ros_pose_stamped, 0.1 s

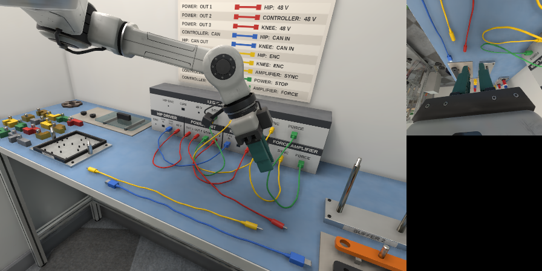R 664 -135 142, 8 -49 -87, 98 18 -1, 23. Base. Camera 218 -197 407, 81 39 -44, 46 -89 4
pose: {position: {x: 0.6645, y: -0.1351, z: 0.1421}, orientation: {x: 0.620, y: 0.741, z: -0.169, w: 0.197}}
gripper: {position: 0.0232}
base: {forward: 0.0000, left: 0.0000, turn_left: 0.000}

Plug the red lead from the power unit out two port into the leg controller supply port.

pose: {position: {x: 0.6531, y: -0.1616, z: 0.1058}, orientation: {x: 0.679, y: 0.687, z: -0.185, w: 0.182}}
base: {forward: -0.0001, left: 0.0000, turn_left: 0.000}
